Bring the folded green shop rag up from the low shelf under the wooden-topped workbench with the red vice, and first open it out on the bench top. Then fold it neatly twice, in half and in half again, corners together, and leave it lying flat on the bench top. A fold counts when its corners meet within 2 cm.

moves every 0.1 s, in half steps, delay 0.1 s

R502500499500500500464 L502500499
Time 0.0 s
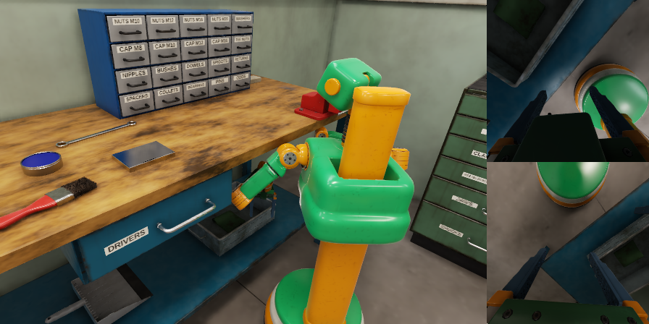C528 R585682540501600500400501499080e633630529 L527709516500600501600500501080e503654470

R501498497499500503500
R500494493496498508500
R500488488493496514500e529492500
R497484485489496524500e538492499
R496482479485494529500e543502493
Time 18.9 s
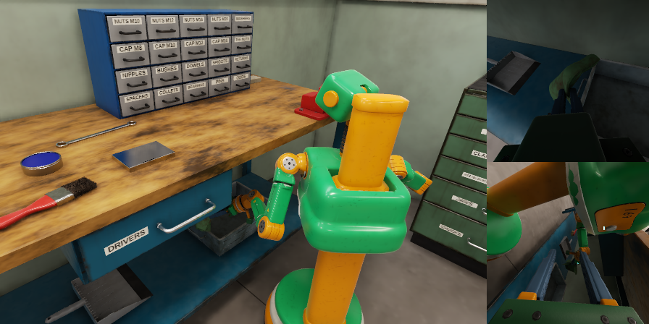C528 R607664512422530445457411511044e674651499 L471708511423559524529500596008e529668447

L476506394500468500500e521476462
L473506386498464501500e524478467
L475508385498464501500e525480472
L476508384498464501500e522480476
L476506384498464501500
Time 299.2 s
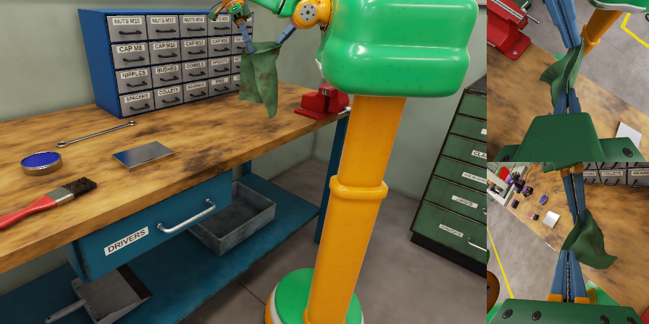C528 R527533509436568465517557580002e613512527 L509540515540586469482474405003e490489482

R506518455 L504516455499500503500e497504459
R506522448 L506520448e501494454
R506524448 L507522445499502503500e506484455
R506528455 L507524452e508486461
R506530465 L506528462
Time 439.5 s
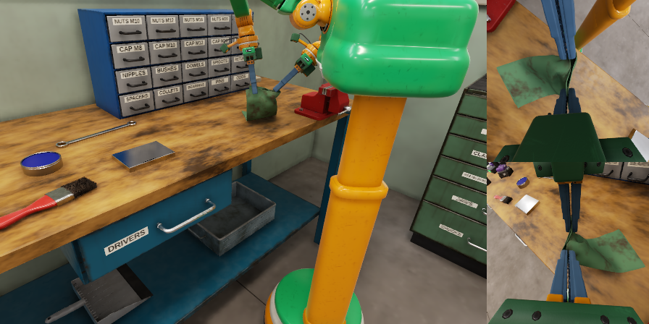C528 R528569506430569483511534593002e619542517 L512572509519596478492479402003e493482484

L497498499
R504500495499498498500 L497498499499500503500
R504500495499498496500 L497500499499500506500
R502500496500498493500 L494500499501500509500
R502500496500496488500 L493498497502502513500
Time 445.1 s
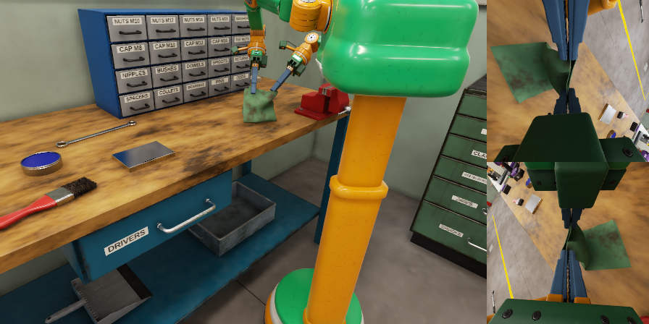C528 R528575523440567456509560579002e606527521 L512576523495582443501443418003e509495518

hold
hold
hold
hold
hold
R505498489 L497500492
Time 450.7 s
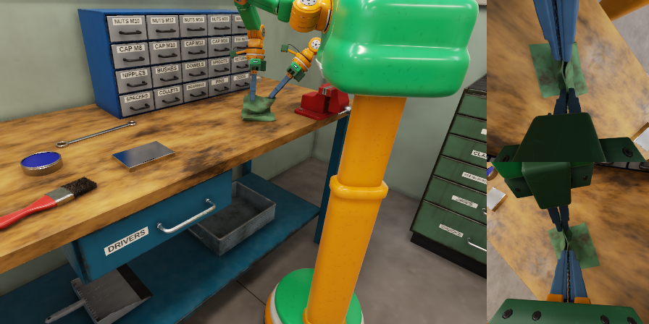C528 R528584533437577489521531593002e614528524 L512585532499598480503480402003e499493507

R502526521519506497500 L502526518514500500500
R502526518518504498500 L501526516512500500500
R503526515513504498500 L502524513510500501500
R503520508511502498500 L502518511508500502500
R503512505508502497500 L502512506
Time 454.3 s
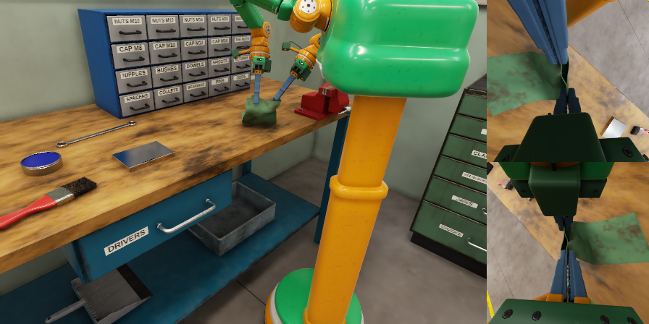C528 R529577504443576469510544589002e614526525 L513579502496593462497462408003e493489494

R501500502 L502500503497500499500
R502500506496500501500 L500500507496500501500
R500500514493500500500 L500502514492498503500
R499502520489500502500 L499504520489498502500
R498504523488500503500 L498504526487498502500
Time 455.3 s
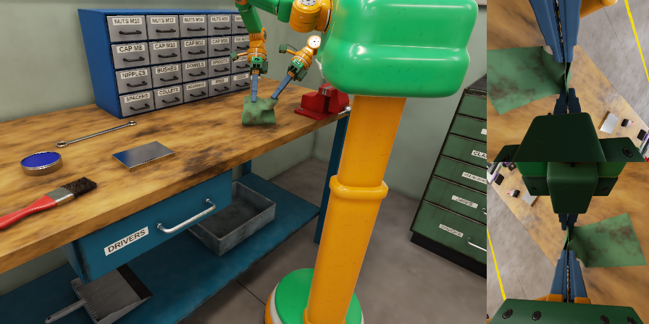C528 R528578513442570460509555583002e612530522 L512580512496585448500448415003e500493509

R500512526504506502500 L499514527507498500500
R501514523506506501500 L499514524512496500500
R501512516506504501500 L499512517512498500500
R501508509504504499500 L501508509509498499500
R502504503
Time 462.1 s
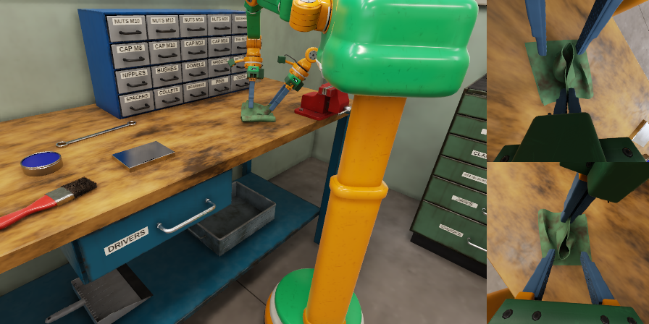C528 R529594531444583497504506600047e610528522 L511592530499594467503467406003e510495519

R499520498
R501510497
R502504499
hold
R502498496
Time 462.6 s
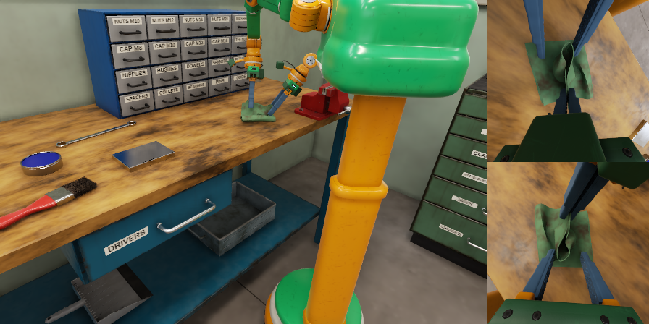C528 R528598531444583498503505600047e608531520 L511592530499594467503467406003e510495519

hold
hold
R503500498
R503502498
R503506498
R502506496
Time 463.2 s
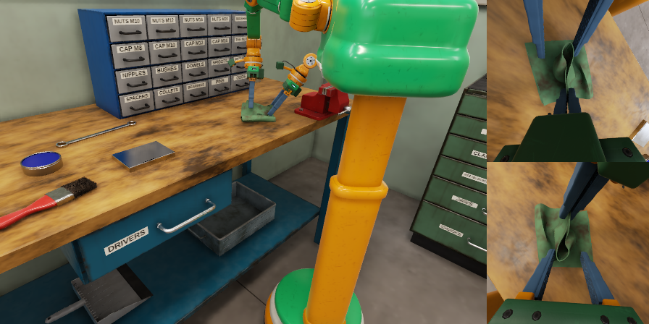C528 R528598531444583498503505600047e608531520 L511592530499594467503467406003e510495519

R502506496
R503506498
R503506498
hold
R505502497
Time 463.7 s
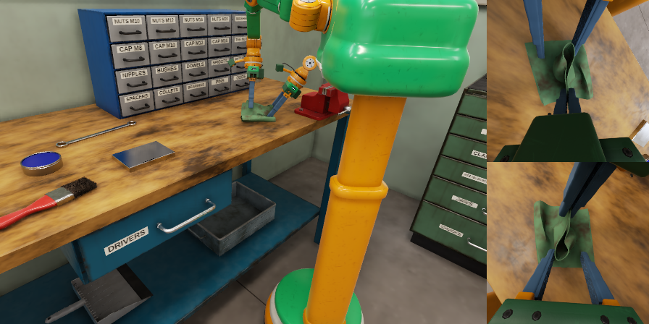C528 R528600531444583498503505600047e607532519 L511592530499594467503467406003e510495519

R505504497
hold
R502502496502500499497
hold
R503500498500500500500
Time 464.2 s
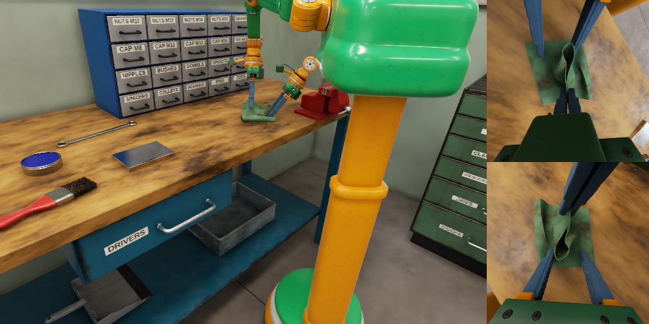C528 R528601531444583498503504600044e607532518 L511592530499594467503467406003e510495519

hold
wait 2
R502502496500500500503
R502502496500500500503
R503504498502500499503
R503504498502500499503
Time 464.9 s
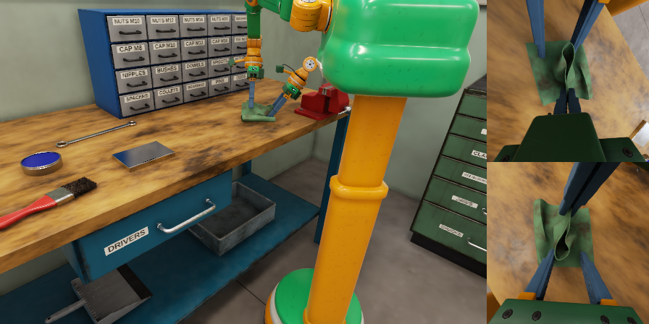C528 R528601531444583499503503600044e607532518 L511592530499594467503467406003e510495519

R502502496502500499503
R503504498500500500497
hold
hold
hold
hold
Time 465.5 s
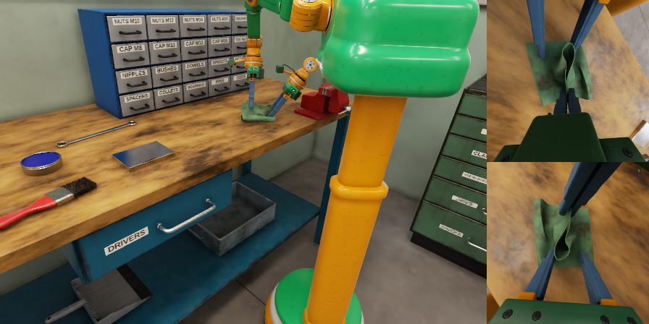C528 R528601531444583499503502600044e607532518 L511592530499594467503467406003e510495519

hold
R503504498502500499503
R504504495503500498506
R504504495502500499500
R503504493500500500506
R503504491
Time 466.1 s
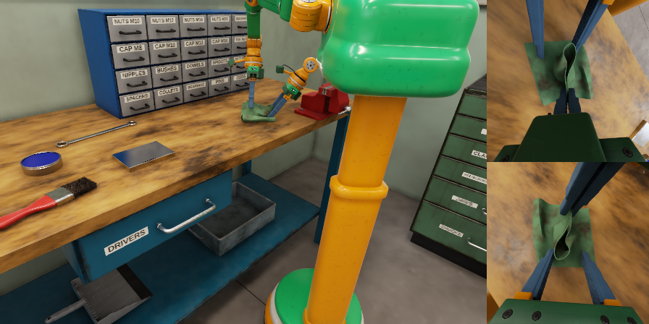C528 R528601531444583500502501600055e607532519 L511592530499594467503467406003e510495519

R503502491502500499507
R502504489
R503504491499500498506
R504504488
R504504488500500500506
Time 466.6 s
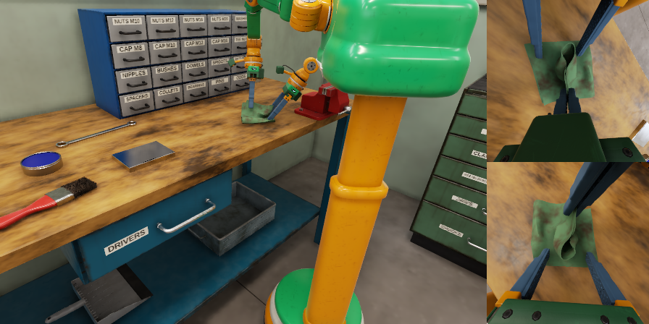C528 R528601530444583501503501600068e608532519 L511592530499594467503467406003e510495519

R502502489
R502502489
R503504491
R503504493
hold
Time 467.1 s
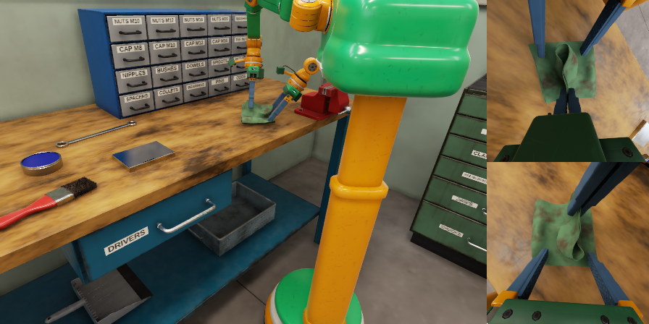C528 R528601528444583501503501600073e608532519 L511592530499594467503467406003e510495519

hold
R504500495501498497500
R507496496
R514488496
R524482493
R535480491502500499500
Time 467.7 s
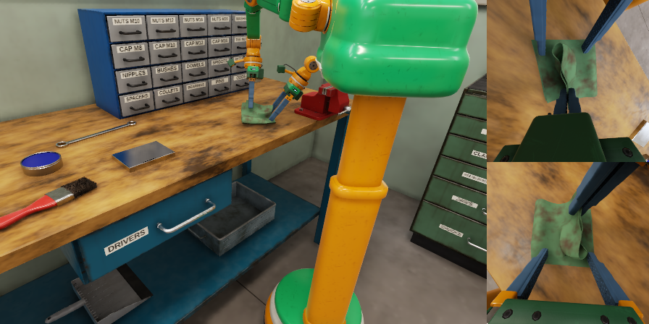C528 R530600527445583500502501600074e609531520 L511592530499594467503467406003e510495519

R538480489502500499460
R530484480503500501460
R520488468500500500460 L501500497
R504494462499498498460
R490500463499498498477
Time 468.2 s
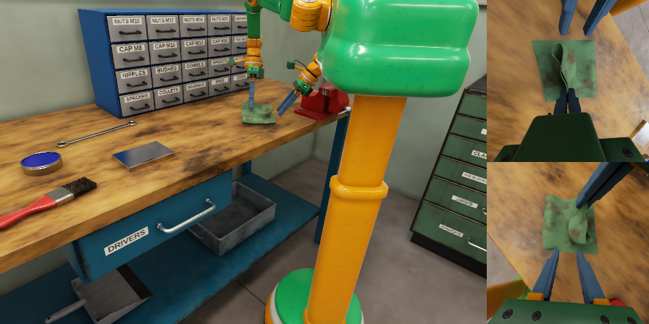C528 R536595523445583502503500600022e618529525 L511592530499594467503467406003e510495519

R479506468
R470508477
R471510485
R477512491
R486510493
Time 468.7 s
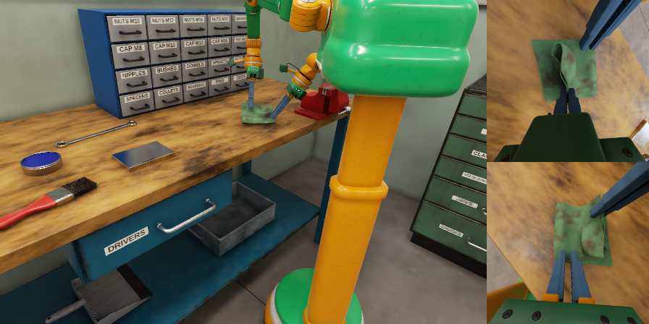C528 R529597517445584501502500600009e611531521 L511592530499594467503467406003e510495519

R492508496
hold
R501500497
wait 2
R503500498
R503504498
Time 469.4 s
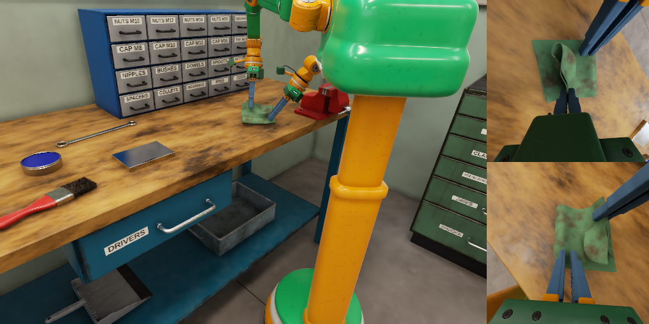C528 R527599516445584501502500600009e608532519 L511592530499594467503467406003e510495519

R503510498
R503510498
R503508498
R502508499
R502506499
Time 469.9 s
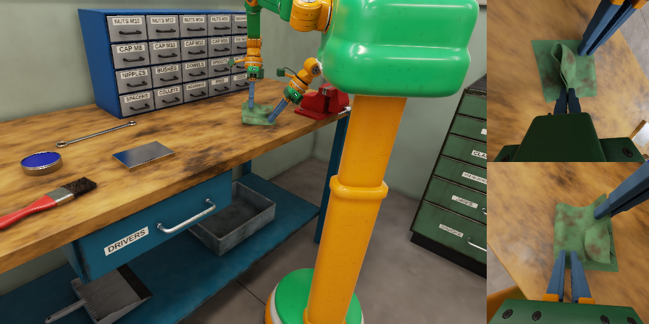C528 R528601516445583501502500600009e608533519 L511592530499594467503467406003e510495519

R502504499
R502502499
hold
hold
hold
L503502501504500499500
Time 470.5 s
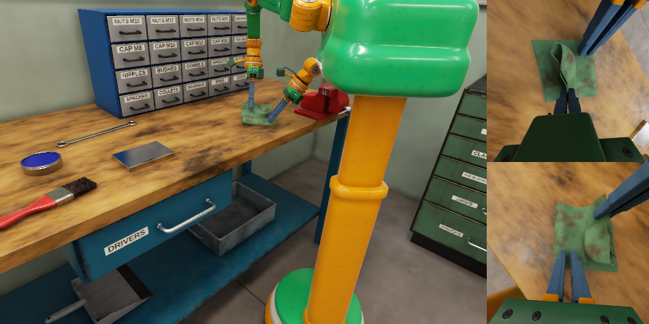C528 R527600516445583501502500600009e608533519 L511592530499594467503467406003e510495519

L502508503509500499500
L502512506513500498500e482504488
L501516509518500498500e475508483
L501518509519500500500e476506482
L502516506519500500500e480504484
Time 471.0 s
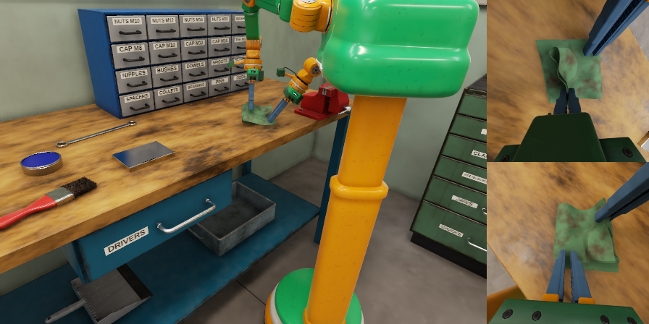C528 R527600516445583501502500600009e608533519 L511594532500597476502476403003e507495517

L502514506519500500500e482500483
L502514506520500501500e488500489
L502514503517500501500
L503512501512500500500
hold
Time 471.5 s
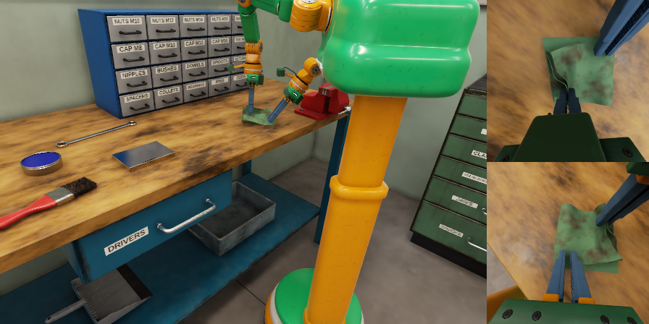C528 R528600516445583501502500600009e608533519 L511598534500600493503493400003e503495513

hold
hold
L499506498503500501500
L499504498507500500510e494502494
L500502500510500501500e492498491
L501500502510500501509
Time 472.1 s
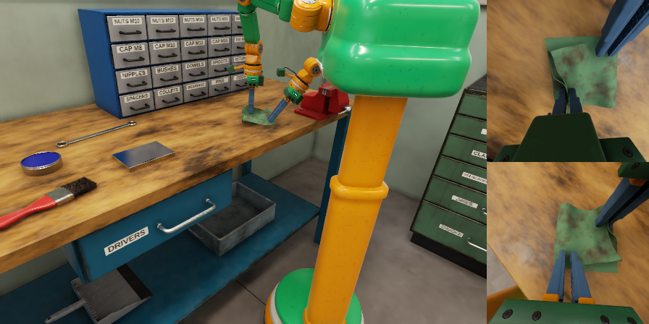C528 R528600516445583501502500600009e608533519 L511598534500600497503497400014e503494512

L501498504510500501500e497496495
L503498508508500502510
L503498508508500502500e494502494
L501498509507500500509
L501498509507500500500
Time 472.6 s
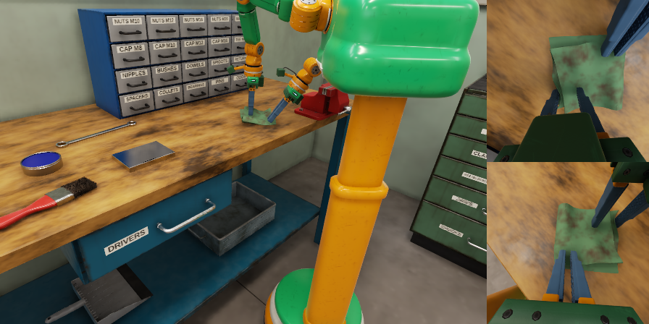C528 R527600516445583501502500600009e608533519 L511598536499600506502506400033e502494511

L501498509
L503498508503500501500
L502498506
hold
hold
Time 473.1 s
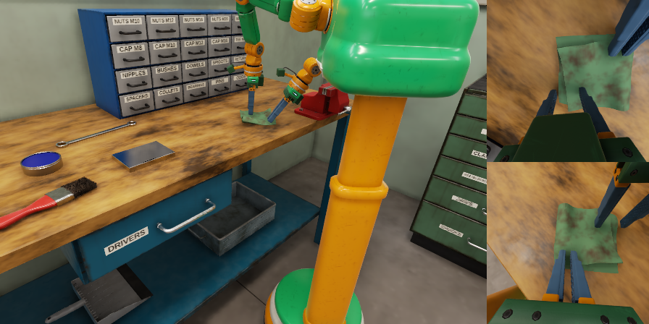C528 R527600516445583501502500600009e608533519 L510598539499600510503510401042e502494511

hold
L502490496498500497500
L507480496495500492476
L521476491493500486500
L536476489491500482500
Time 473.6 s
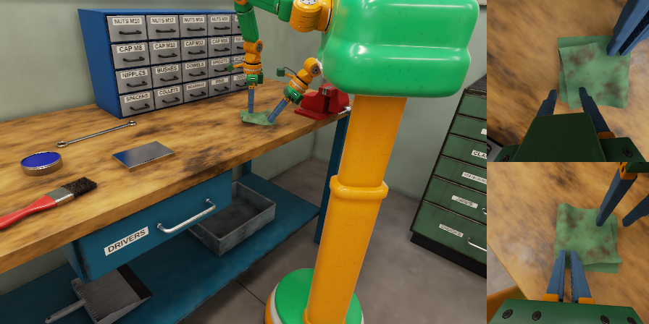C528 R527600516445583501502500600009e608533519 L511596539502600508503508400042e500493508

L544478488491500479500
L549482487494500480500
L551492486496500483500
L549504487497500485500
L538512489498500489500
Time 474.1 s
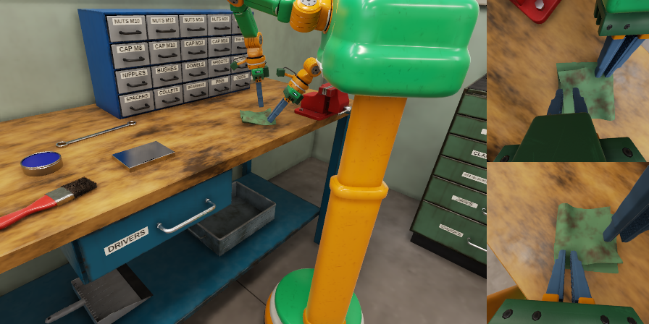C528 R527600516445583501502500600009e608533519 L522591536519598502503501400018e496495504

L526516492500500493500
L517516496
L511516498
L509514499
L509510499
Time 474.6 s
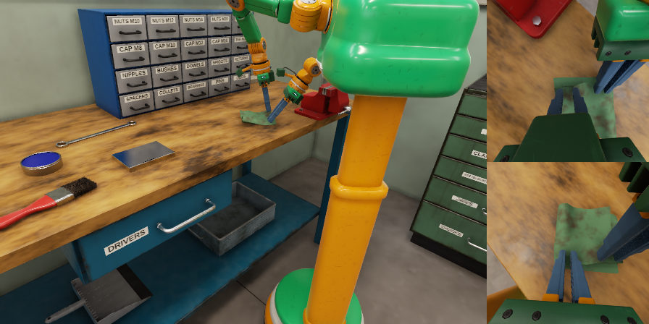C528 R527600516445583501502500600009e608533519 L528595535525597501503500400018e497497507

L509508499
L511508498
L512508500e513500516
L511508498e517496518
L509506499e515496516
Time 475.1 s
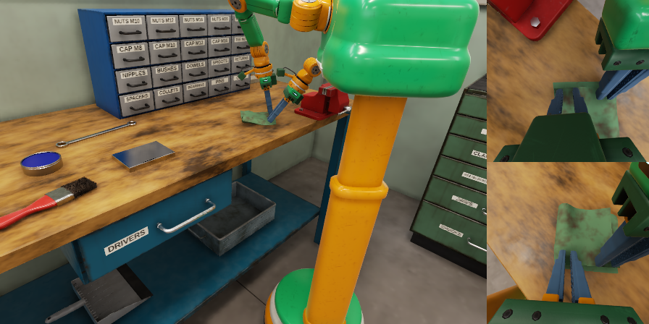C528 R527600516445583501502500600009e608533519 L531598535525597501503500400018e499498510

L506504498e513496513
L503502498e507498507
Le501502502
hold
hold
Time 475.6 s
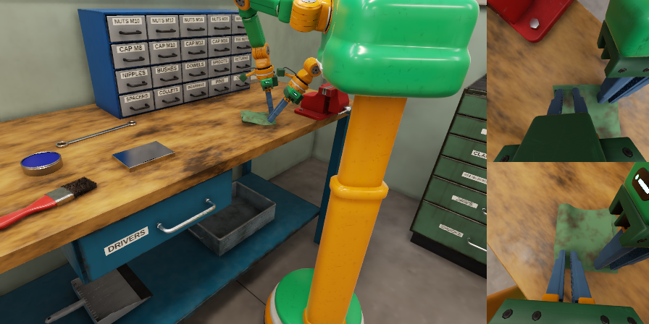C528 R527600516445583501502500600009e608533519 L532599535525597501503500400018e502497513

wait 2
L502502499
L502504499
hold
L502502499
hold
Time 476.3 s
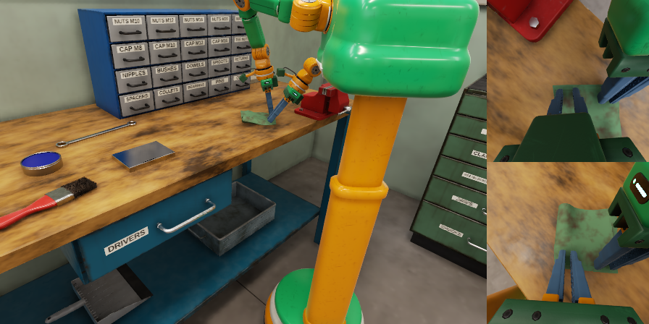C528 R527600516445583501502500600009e608533519 L532599535525597501503500400018e502498513

hold
L501502497
hold
hold
L503500498
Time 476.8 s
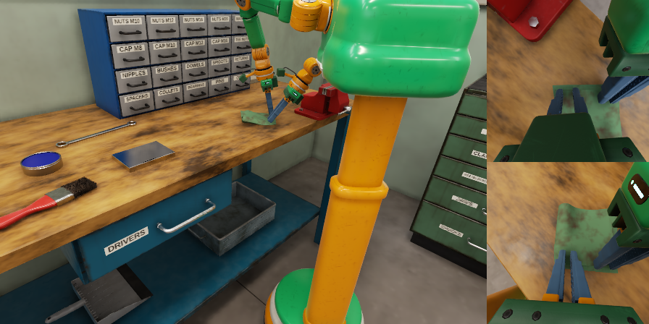C528 R528600516445583501502500600009e608533519 L532600535525597501503500400018e503497514

hold
hold
Le510496508
hold
L503500498
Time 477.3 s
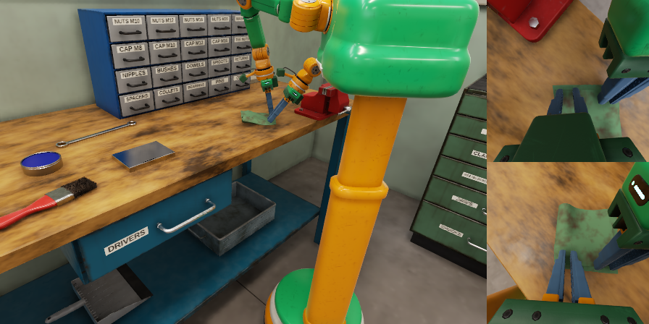C528 R527600516445583501502500600009e608533519 L532600535525597501503500400018e504497514

L506500498
L508500497
L509500499
L509500499
L509500499
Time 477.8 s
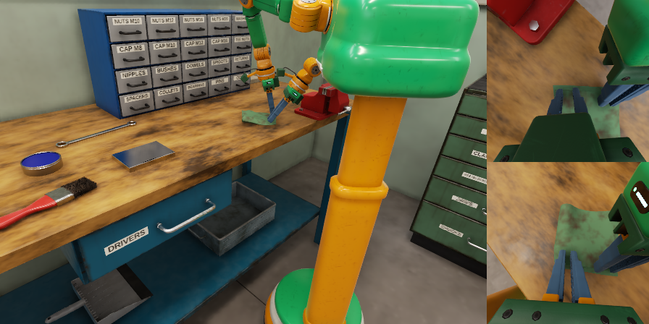C528 R527600516445583501502500600009e608533519 L533599535525597501503500400018e506496516

hold
L506500498
hold
hold
hold
L501496497
